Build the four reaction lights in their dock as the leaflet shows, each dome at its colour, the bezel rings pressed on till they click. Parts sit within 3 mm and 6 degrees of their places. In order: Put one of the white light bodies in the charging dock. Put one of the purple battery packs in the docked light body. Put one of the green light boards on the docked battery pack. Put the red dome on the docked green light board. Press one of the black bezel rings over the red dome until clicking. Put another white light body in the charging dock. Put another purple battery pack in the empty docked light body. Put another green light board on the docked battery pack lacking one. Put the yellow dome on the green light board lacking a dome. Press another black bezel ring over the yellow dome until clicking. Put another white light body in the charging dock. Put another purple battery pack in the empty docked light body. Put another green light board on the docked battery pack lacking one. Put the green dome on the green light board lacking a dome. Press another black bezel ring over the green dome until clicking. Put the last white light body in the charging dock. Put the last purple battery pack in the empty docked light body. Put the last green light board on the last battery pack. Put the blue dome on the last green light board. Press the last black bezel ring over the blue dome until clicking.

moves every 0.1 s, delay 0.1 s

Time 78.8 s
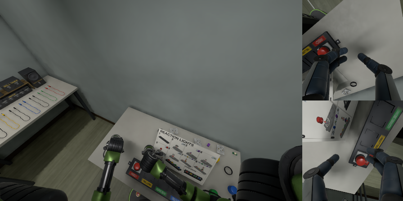C549 R499709305501600501496501400066t500458645i512541647m488541647e568656238 L443709320500600500454500589024t500521645i512480647m488479647e441655219

R564444522500533496500m500501500
R564446523500533496500m500501500
R562452524499531496500m500501500
R558458525499528496500i500501500
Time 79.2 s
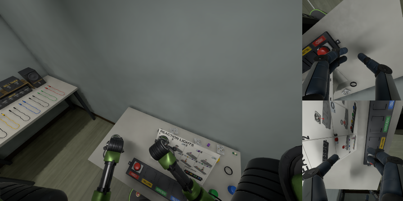C549 R520691313504600500462502408069t500456645i512542647m488542647e567655233 L443709320500600500454500589024t500521645i512480647m488479647e442655219

R553466524499525497500m500501500
R549472523499523498500t500499500i500502500m500502500
R548478523498522498500
R549483525498521498500t500498500
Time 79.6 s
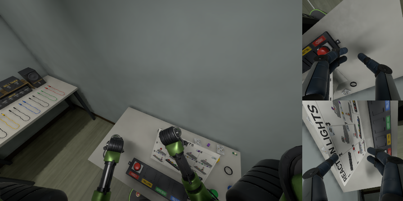C549 R537681320506600497438501422070t500456645i512543647m488543647e560656236 L443709320500600500454500589024t500521645i512480647m488479647e442655219

R555489530497523498500
R560495533497524499500i500501500m500501500
R560501533497524499500
R556507530498523500500
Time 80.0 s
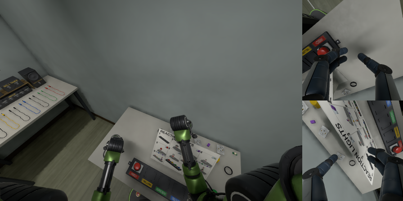C549 R551677329505600493422500437073t500454645i512544647m488544647e555657246 L443709320500600500454500589024t500521645i512480647m488479647e442655219

R550513525498521499500
R546519521498519499500
R543526518499518499500
R543533516499518499500
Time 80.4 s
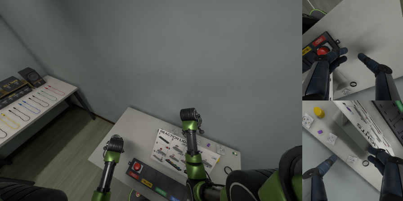C549 R569682338502599488408498460073t500454645i512545647m488545647e554657256 L443709320500600500454500589024t500521645i512480647m488479647e441655218

R543544514499518499500
R544554512499519499500
R545565509499519498500
R546572506499519498500
